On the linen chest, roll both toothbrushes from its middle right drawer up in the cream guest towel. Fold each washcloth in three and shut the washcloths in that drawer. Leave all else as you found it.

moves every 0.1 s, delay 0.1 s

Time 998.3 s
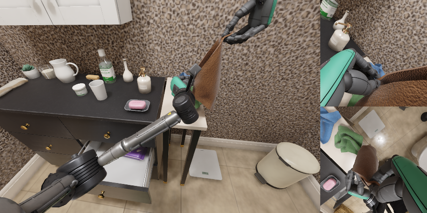C541 R551520360419559493558581510000t513543622i517556625m503554625r488549622l473551610e577505282 L534563366568521571572500431000t514462625i520450625m503450626r488453622l472451610e448587286 E508532

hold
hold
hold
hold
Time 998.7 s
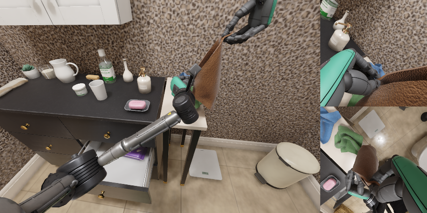C541 R551520360419559493558581510000t513543622i517556625m503554625r488549622l473551610e577505282 L534563366568521571572500431000t514462625i520450625m503450626r488453622l472451610e448587286 E508532

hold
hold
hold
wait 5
R499498500501498499500 L498498500500501501500
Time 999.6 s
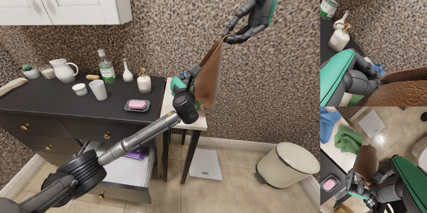C541 R551520360419559493558581510000t513543622i517556625m503554625r488549622l473551610e577505282 L534563366568521571572500431000t514462625i520450625m503450626r488453622l472451610e448587286 E508532

R499497499503497499500 L496496500500502503500
R498496499503497498500 L494494500499503504500
R499496499504496497500 L494493499499503504500
R499496499504496497500 L494493499499503504500e490494505
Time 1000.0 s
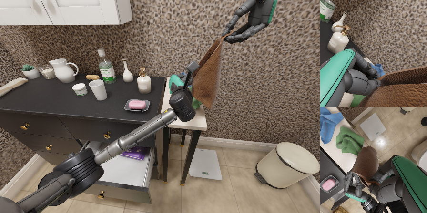C541 R551519360421561492559579515000t513543622i517556625m503554625r488549622l473551610e578505282 L532561366569524568570502429000t514462625i520450625m503450626r488453622l472451610e446587287 E508532

R499496499504496497500 L493493499499503505500
R499496499504495497500 L493492500499503505500
R499497499505495497500 L492492500499503505500
R499497499505495497500 L492492500499504505500
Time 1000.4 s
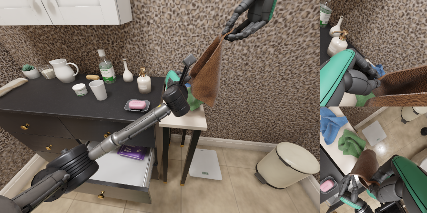C541 R550518359425565490562575524000t513543622i517556625m503554625r488549622l473551610e580504281 L529558366570530565567506426000t514461625i520450625m503450626r488453622l472451610e442584289 E508532

R499496498505495496500 L492492499499504506500
R498496498506494496500 L491491499499504506500
R498497498506494496500 L491491499499504507500
R498497498506494496500 L490490499499504507500
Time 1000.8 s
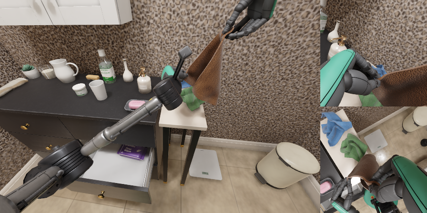C541 R550517359429570490563569535000t513543622i517556625m503554625r488549622l473551610e583503279 L526556366571536561561511422000t514461625i520450625m503450626r488453622l472451610e438582290 E508532

R499497498506493496500 L490490499499505507500
R498498498506493496500 L490490499499505507500
R498499498506493495500 L490490499499505507500
R498499497507493495500 L490490499498505507500e487487506
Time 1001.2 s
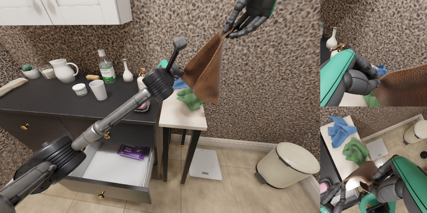C541 R550516358434575490563562547000t513543622i517556625m503554625r488549622l473551610e586503277 L522552365570545555555516418000t514461625i520450625m503450626r488453622l472451610e433579292 E508532

R498499497507493495500e510497493 L490490498498505508500
R498499497507493495500 L490490498499505508500
R498500497506493496500 L490490498499505507500
R498500498504495497500 L493493498499503505500
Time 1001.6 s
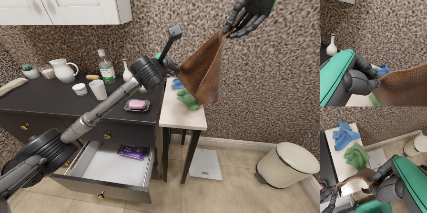C541 R549516357441581492562552559000t513543622i517556625m503554625r488549622l473551610e590502275 L517548364569553549547519414000t514461625i520450625m503450626r488453622l472451610e428573294 E508532

R499500499 L497497499
hold
hold
hold
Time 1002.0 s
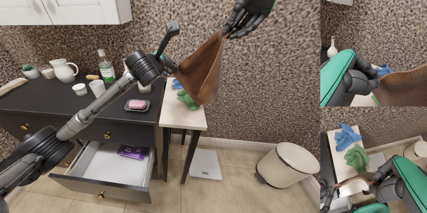C541 R549516357443582492561549562000t513543622i517556625m503554625r488549622l473551610e592502274 L516547364568556548545520413000t514461625i520450625m503450626r488453622l472451610e426572295 E508532

hold
hold
hold
hold
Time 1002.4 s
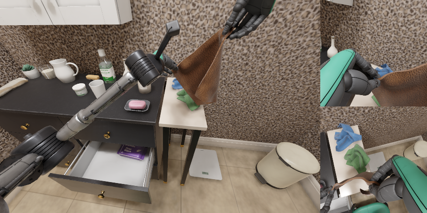C541 R549516357443582492561549562000t513543622i517556625m503554625r488549622l473551610e592502274 L516547364568556548545520413000t514461624i520450625m503450626r488453622l472451610e426572295 E508532

hold
hold
hold
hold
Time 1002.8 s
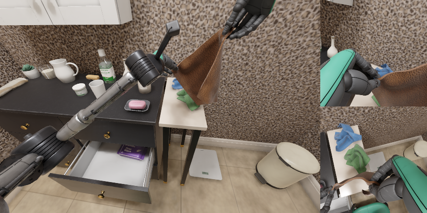C541 R549516357443582492561549562000t513543622i517556625m503554625r488549622l473551610e592502274 L516547364568556548545520413000t514461624i520450625m503450626r488453622l472451610e426572295 E508532

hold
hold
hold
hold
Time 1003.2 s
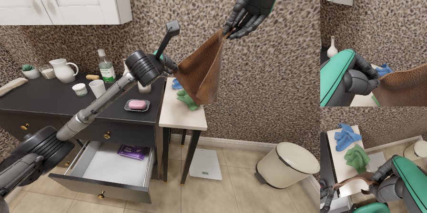C541 R549516357443582492561549562000t513543622i517556625m503554625r488549622l473551610e592502274 L516547364568556548545520413000t514461624i520450625m503450626r488453622l472451610e426572295 E508532

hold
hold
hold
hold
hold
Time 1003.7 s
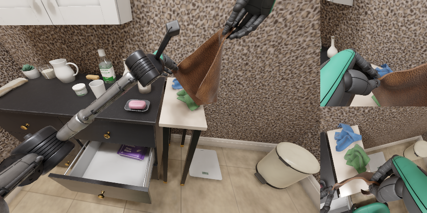C541 R549516357443582492561549562000t513543622i517556625m503554625r488549622l473551610e592502274 L516547364568556548545520413000t514461624i520450625m503450626r488453622l472451610e426572295 E508532

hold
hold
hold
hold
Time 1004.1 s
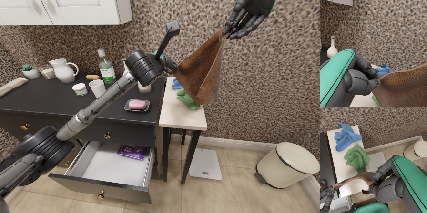C541 R549516357443582492561549562000t513543622i517556625m503554625r488549622l473551610e592502274 L516547364568556548545520413000t514461624i520450625m503450626r488453622l472451610e426572295 E508532

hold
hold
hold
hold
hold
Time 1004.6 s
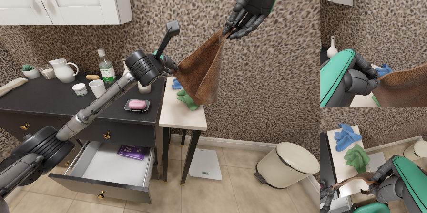C541 R549516357443582492561549562000t513543622i517556625m503554625r488549622l473551610e592502274 L516547364568556548545520413000t514461624i520450625m503450626r488453622l472451610e426572295 E508532

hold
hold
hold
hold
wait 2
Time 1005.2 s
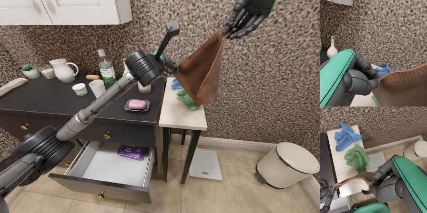C541 R549516357443582492561549562000t513543622i517556625m503554625r488549622l473551610e592502274 L516547364568556548545520413000t514461624i520450625m503450626r488453622l472451610e426572295 E508532

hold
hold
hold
R499499499502499499500 L498498499500501501500
R499499499503497498500 L496496499500502503500
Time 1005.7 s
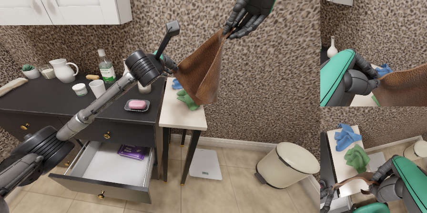C541 R549516357443582492561549562000t513543622i517556625m503554625r488549622l473551610e592502274 L516547364568556548544520413000t514461624i520450625m503450626r488453622l472451610e426572295 E508532

R499500498504496498500 L494495498499503504500
R498500497504496497500 L494495498499503504500
R497500497504495497500 L494494498499503505500
R497500497505495497500 L493493498499504505500
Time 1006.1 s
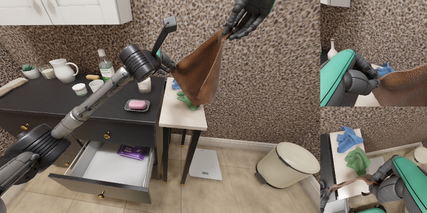C541 R548516356447584494560543568000t513543622i517556625m503554625r488549622l473551610e594502272 L514546363567560545540522411000t514461624i520450625m503450626r488453622l472451610e424570295 E508532

R498501497505495497500 L492493497499504506500
R498502496505494496500 L491493497499504506500
R497502496506494496500 L491493497499504507500
R497502496506494495500 L491493497499505507500
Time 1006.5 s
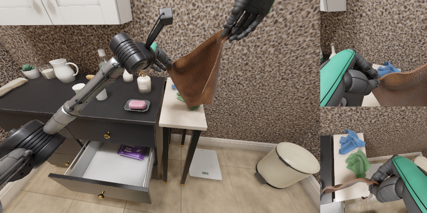C541 R548517355451587496556535576000t513543622i517556625m503554625r488549622l473551610e597503271 L510543362564566540533524409000t514461624i520450625m503450626r488453622l472451610e421567296 E508532

R497503495506493495500 L491492496499505507500
R496503495507493495500 L491493496498505507500
R496504495507493496500e510500491 L491493496498505508500
R496505495507492496500 L491492495499505508500
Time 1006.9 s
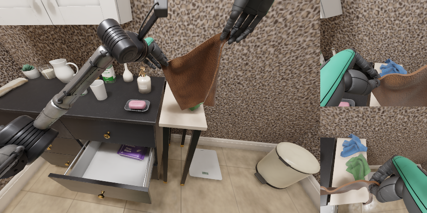C541 R546519353458591500550523583000t513543622i517556625m503554625r488549622l473551610e600504268 L506541361559573534524525406000t514461624i520450625m503450626r488453622l472451610e418563296 E508532

R496505494507492495500 L490493495499505508500
R495506493507493495500 L490493495499505508500
R495506494507493495500 L491493495498505508500
R495507494507492495500 L492494494498505508500e493487501
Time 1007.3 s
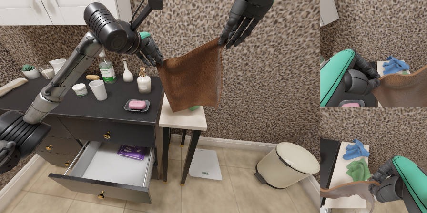C541 R545521351464593506542511590000t513543622i517556625m503554625r488549622l473551610e604505265 L502538359553580529514526404000t514460624i520450625m503450626r488453622l472451610e416559297 E508532

R496507494506492495500 L492494494498505508500
R495507494506493495500 L492494494499505508500
R495507494506494496500 L492495494499505507500
R494508494506493496500 L493495494499505507500
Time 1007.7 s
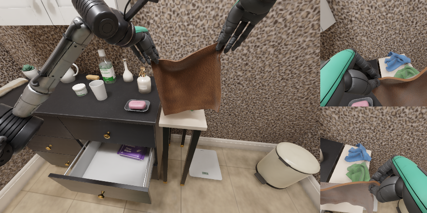C541 R543524349470595511533499595000t513543622i517556625m503554625r488549622l473551610e607507263 L498536356545586524504525403000t514460624i520450625m503450626r488453622l472451610e413554297 E508532

R495508494506493496500 L494496495498505507500
R495508494506494496500 L494496495498504506500
R496507494506495496500 L495497495499504506500
R495506494505495497500 L495498494499504506500
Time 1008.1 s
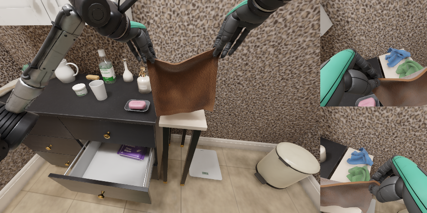C541 R541528347475595517524489597000t513543622i517556625m503554625r488549622l473551610e610509260 L495535354538590519495523403000t514460624i520450625m503450626r488453622l472451610e412551297 E508532

R495506495504495497500 L495498495499504505500
R496506495504495497500 L496497496499503505500
R497505496504496497500 L496498496499502504500
R497504496503496498500 L497499496499502504500
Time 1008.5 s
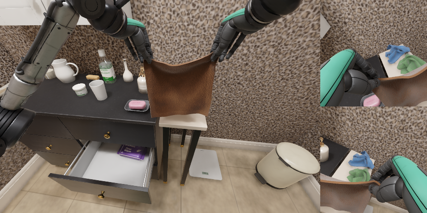C541 R540530345478595522516482597000t513543622i517556625m503554625r488549622l473551610e612510259 L493534352532593517489521403000t514460624i520450625m503450626r488453622l472451610e412549298 E508532

L498499498500502502500
R499501499
L500500500500500500500
hold
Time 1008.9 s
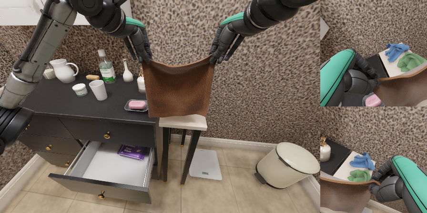C541 R539531344479595523514480597000t513543622i517556625m503554625r488549622l473551610e613511258 L493534351530594516486521403000t514460624i520450625m503450626r488453622l472451610e412548298 E508532

hold
hold
hold
hold
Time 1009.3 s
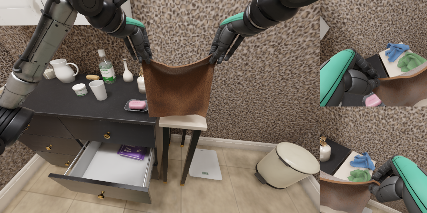C541 R539532344478595523514480597000t513543622i517556625m503554625r488549622l473551610e613511258 L493534351530594516487521403000t514460624i520450625m503450626r488453622l472451610e412548298 E508532

hold
hold
hold
hold
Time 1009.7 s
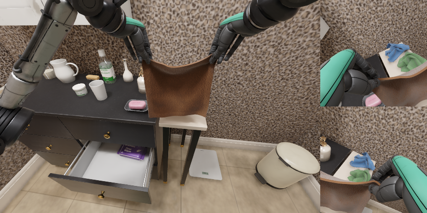C541 R539531344478595523514480597000t513543622i517556625m503554625r488549622l473551610e613511258 L493534351530594516487521403000t514460624i520450625m503450626r488453622l472451610e412548298 E508532

hold
hold
hold
hold
hold
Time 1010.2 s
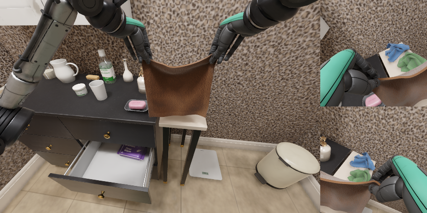C541 R539531344478595523514480597000t513543622i517556625m503554625r488549622l473551610e613511258 L493534351530594516487521403000t514460624i520450625m503450626r488453622l472451610e412548298 E508532

hold
hold
hold
hold
hold
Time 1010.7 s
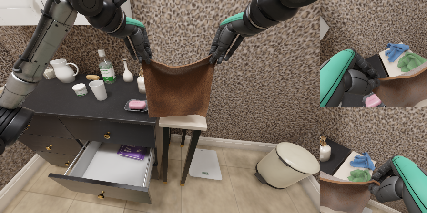C541 R539531344478595523514480597000t513543622i517556625m503554625r488549622l473551610e613511258 L493534351530594516487521403000t514460624i520450625m503450626r488453622l472451610e412548298 E508532

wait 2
B500501500
B500505500
B500511500
R498499500501500499500 B500517500
B500522500
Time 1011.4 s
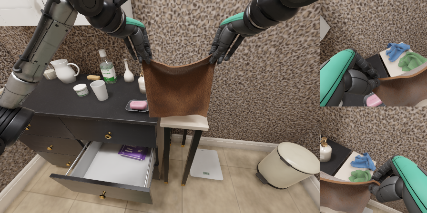C541 R539532344478595523514480597000t513543622i517556625m503554625r488549622l473551610e613511258 L493534351530594516487521403000t514460624i520450625m503450626r488453622l472451610e412548298 E508532

B500528500
B500533500
B500538500
B500542500
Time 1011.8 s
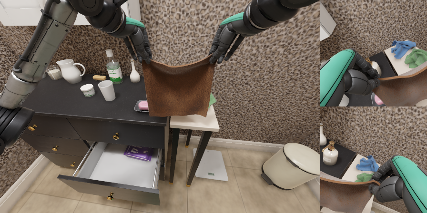C541 R539531345479595524513479597000t513543622i517556625m503554625r488549622l473551610e615511258 L493534351530594516487521403000t514460624i520450625m503450626r488453622l472451610e413548298 E508532

B500547500
B500552500
B500556500
B500558500
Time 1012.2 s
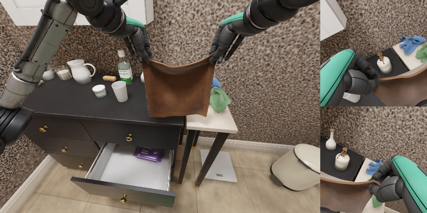C541 R539531345479595524513479597000t513543622i517556625m503554625r488549622l473551610e616511258 L493534351530594516487521403000t514460624i520450625m503450626r488453622l472451610e414548297 E508532

B500561500
B500564500
B500566500
B500567500
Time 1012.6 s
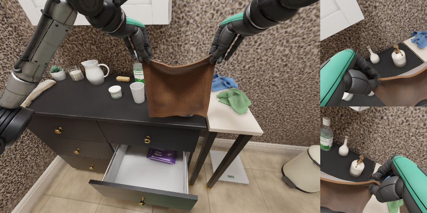C541 R539531345479595524513479597000t513543622i517556625m503554625r488549622l473551610e616511258 L493534351530594516487521403000t514460624i520450625m503450626r488453622l472451610e415548297 E508532

B500569500
B500570500
B500570500
B500569500
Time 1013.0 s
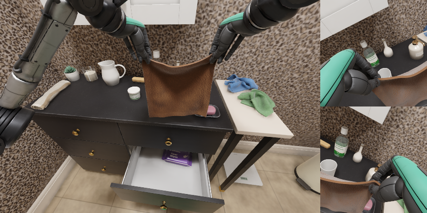C541 R539531345479595524513479597000t513543622i517556625m503554625r488549622l473551610e617511258 L493534351530594516487521403000t514460624i520450625m503450626r488453622l472451610e415548297 E508532

B499568500
B499567500
L500499499 B500565500
B500563500
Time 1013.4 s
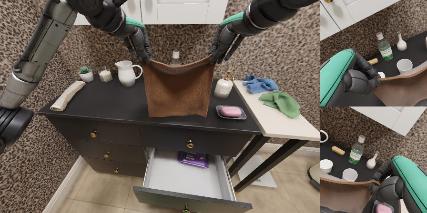C541 R539531345479595524513479597000t513543622i517556625m503554625r488549622l473551610e617511258 L493534351530594516487521403000t514460624i520450625m503450626r488453622l472451610e415548297 E508532

B500560500
B500557500
B500554500
B500550500
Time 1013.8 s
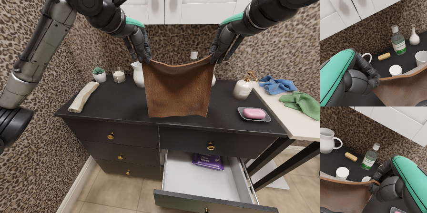C541 R539531344479595524513479597000t513543622i517556625m503554625r488549622l473551610e616511258 L493534351530594516487521403000t514460624i520450625m503450626r488453622l472451610e415548297 E508532

B500546500
B500541501
B500536500
B500531500
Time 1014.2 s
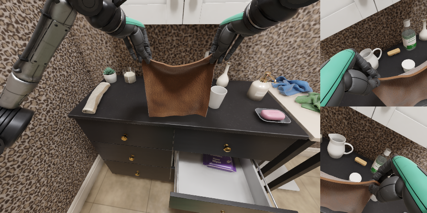C541 R539531345479595524513479597000t513543622i517556625m503554625r488549622l473551610e616511258 L493534351530594516487521403000t514460624i520450625m503450626r488453622l472451610e414548297 E508532

B500526500
B500521500
B500515500
B500509500
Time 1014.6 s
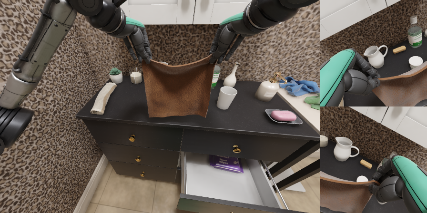C541 R539531345479595524513479597000t513543622i517556625m503554625r488549622l473551610e614511258 L493534351530594516487521403000t514460624i520450625m503450626r488453622l472451610e413548297 E508532

hold
hold
hold
hold
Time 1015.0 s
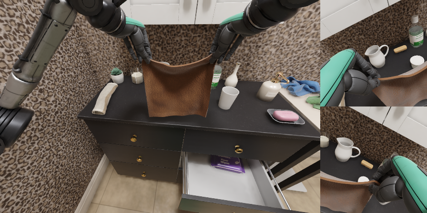C541 R539531345479595524513479597000t513543622i517556625m503554625r488549622l473551610e613511258 L493534351530594516487521403000t514460624i520450625m503450626r488453622l472451610e411548298 E508532

hold
E502502
E514514
E532532
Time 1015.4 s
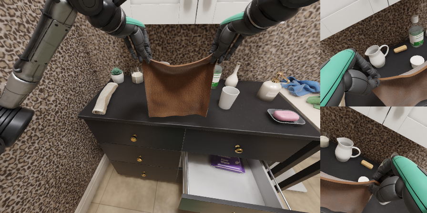C541 R540531344479595524514479597000t513543622i517556625m503554625r488549622l473551610e613511258 L493534351530594516486521403000t514460624i520450625m503450626r488453622l472451610e412548298 E508532

E543543
E537537
hold
hold
